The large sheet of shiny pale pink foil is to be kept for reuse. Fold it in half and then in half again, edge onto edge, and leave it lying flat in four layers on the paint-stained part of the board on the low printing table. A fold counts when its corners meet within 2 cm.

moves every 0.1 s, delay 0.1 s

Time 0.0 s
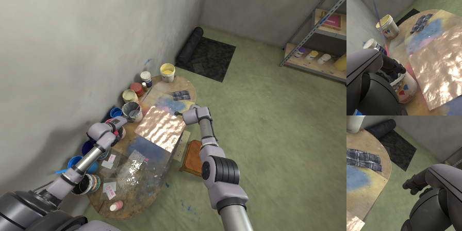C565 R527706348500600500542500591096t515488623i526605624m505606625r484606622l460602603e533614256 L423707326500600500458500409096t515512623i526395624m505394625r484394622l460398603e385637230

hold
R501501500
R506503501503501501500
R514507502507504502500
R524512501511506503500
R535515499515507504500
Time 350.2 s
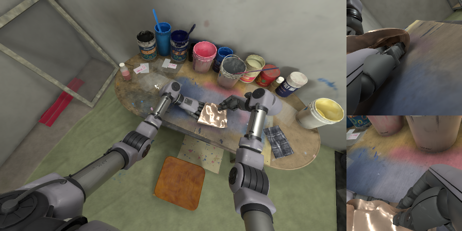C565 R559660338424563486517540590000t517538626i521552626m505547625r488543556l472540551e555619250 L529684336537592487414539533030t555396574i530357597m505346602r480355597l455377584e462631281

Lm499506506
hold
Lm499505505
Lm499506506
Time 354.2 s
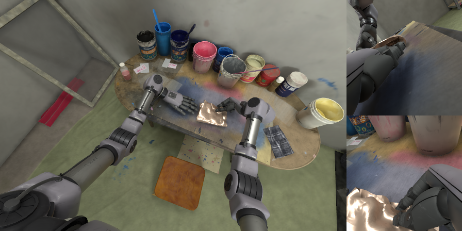C565 R558667339426568497518524595000t517537626i521551626m505546624r488543556l472540551e552625245 L506680344534593488413536534029t556396574i530357597m505347602r480355597l455377584e447632285

L485477505
L490475502
L497474501
L501476499
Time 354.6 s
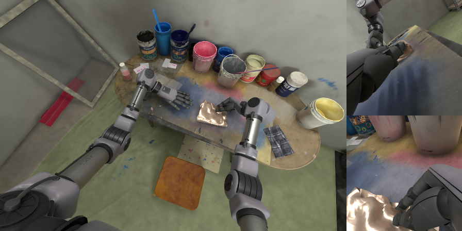C565 R558667339426568497518524595000t517537626i521551626m505546624r488543556l472540551e552625245 L499671347534593488413536534029t556396574i530357597m505347602r480355597l455377584e441632287

L502484499499500500500
hold
L500500499
hold
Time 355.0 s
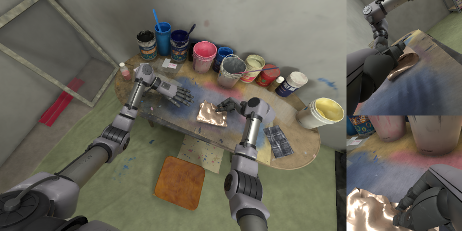C565 R558667339426568497518524595000t517537626i521551626m505546624r488543556l472540551e552625245 L499664347534593487413536533029t556396574i530357597m505347602r480355597l455377584e441632287

hold
hold
hold
L501501500
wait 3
L510500495500499501500
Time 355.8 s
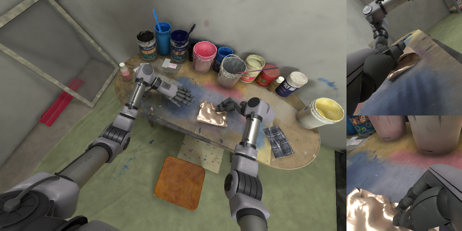C565 R558667339426568497518524595000t517537626i521551626m505546624r488543556l472540551e552625245 L500664347534593487413536533029t556396574i530357597m505347602r480355597l455377584e441632287

L520499491501497501500
L525499489501497501500
L524500489500497502500
L523500490500497502500
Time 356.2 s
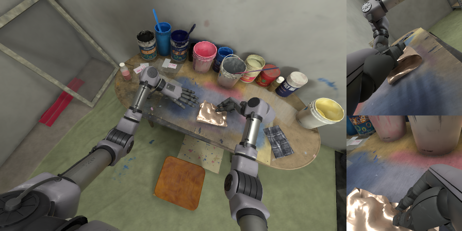C565 R558667339426568497518524595000t517537626i521551626m505546624r488543556l472540551e552625245 L506664344533594489411535531029t556396574i530357597m505347602r480355597l455377584e445634284

L524500489501497501500
L524500489501497501500
L524501489501496502500
L522505491501497502500
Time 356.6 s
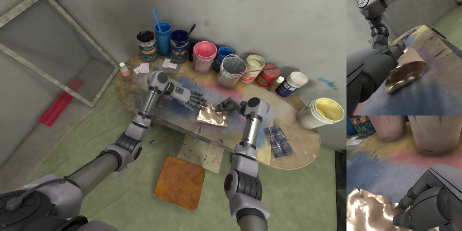C565 R558667339426568497518524595000t517537626i521551626m505546624r488543556l472540551e552625245 L516664340531595491409532527029t556396574i530357597m505347602r480355597l455377584e454635279

L521511492500498502500
L516516495
L511520497
L503524498
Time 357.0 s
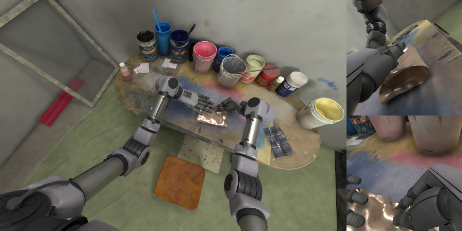C565 R558667339426568497518524595000t517537626i521551626m505546624r488543556l472540551e552625245 L525668337529595492408530524029t556396574i530357597m505347602r480355597l455377584e461635275

L497525497
L492524496
L489522494
L486516490r500501501
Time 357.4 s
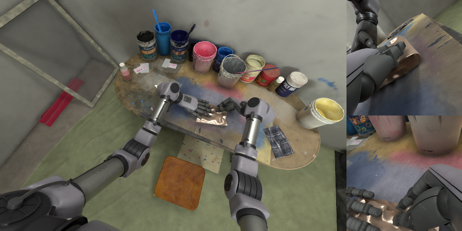C565 R558667339426568497518524595000t516537626i521551626m505546624r488543556l472540551e552625245 L525678336529595492408530524029t556396574i530357597m505346602r480354596l455377584e460636274

L482510484r500502501
L481506481500500502500r500502502
L482505482r500502502
L488504488i500502503l500501501
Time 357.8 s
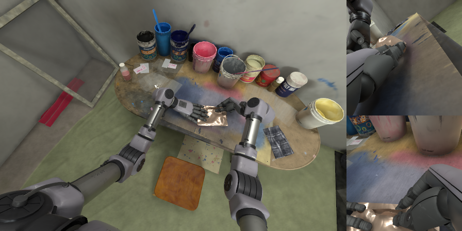C565 R558667339426567497518524595000t517537626i521551626m505546624r488543556l472540551e552625245 L519682331529595493408530524031t556396574i530355595m505346601r480355597l455376583e455641268

hold
Li500503503m500502503l500502501
L499502498500501501500m500503503r500502502l500500499
Li500503503m500503504l500500498
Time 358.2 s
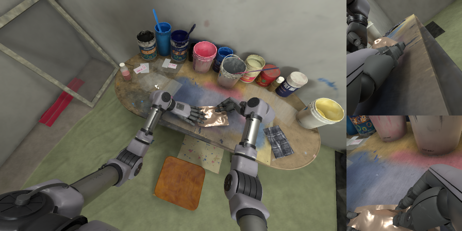C565 R558667339426567497518524595000t516537626i521551626m505546624r488543556l472540551e552625245 L516682329529595493408530523031t556396574i530355596m505345600r480355597l456378585e453643266

Li500503503r500502502l500499497
Li500503503l500498495
Li500503504m500503503l499497494
Lm500503503r500501502l499497494
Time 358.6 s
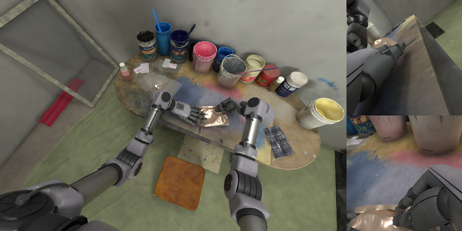C565 R558667339426567497518524595000t516537626i521551626m505546624r488543556l472540551e552625245 L516682329530595493408531524030t556396574i530357596m505346601r480356597l456378585e453643266

L499503498m500504503l500500501
Lm500504504l501503505
Ll500502503
Ll500501502
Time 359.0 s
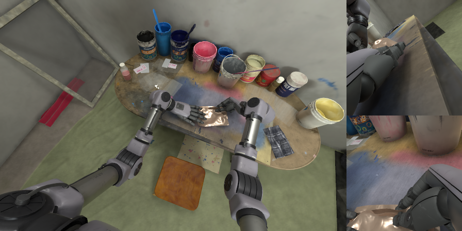C565 R558667339426567497518524595000t516537626i521551626m505546624r488543556l472540551e552625245 L516682329530595493408531524030t556396574i530357597m505347601r480355598l455376583e453643266

hold
R501501498t501521492i499489496m500497498r500499501l500500501 L500504498500500503500l500501501
R501499498t499507496i500502499m500508500r500498504l500499504 L500505498501500505500r500501501l500501500
R501497499t499492498i501514500m500520501r500499507l500500506 Li500503503
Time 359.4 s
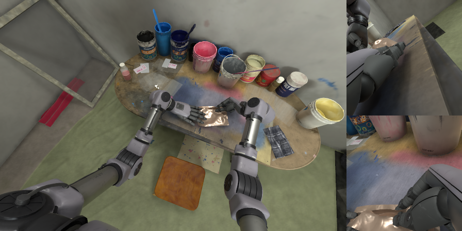C565 R558667339426567497518524595000t517537626i521551626m505546624r488543556l472540551e552625245 L516682329530595493408531524030t556396574i530357597m505346601r480355598l456377585e453643266

R501496499t499487499i502517501m500521502r500498509l501498507 Lm500504505l500499500
R501496500t499485500i502518499m500520502l500498505 L500505498500500504500i499504504
R500497499t499491501i501510499m500512501 Lm500505506
R500495499t500498500i500503499m500508500 Li499505505r500502502l500501501
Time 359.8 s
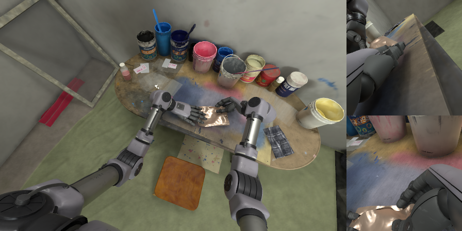C565 R558665339426568497518524595025t515527624i522566626m505566625r489540565l473538558e552625245 L517682329529596493407529524030t556396574i530356596m505345600r480355597l456377585e453643266

R501492499m500502500
R505485499m500497500 Lm500506507
R510478500m500496500 Lr500502502
R517473497501499498500
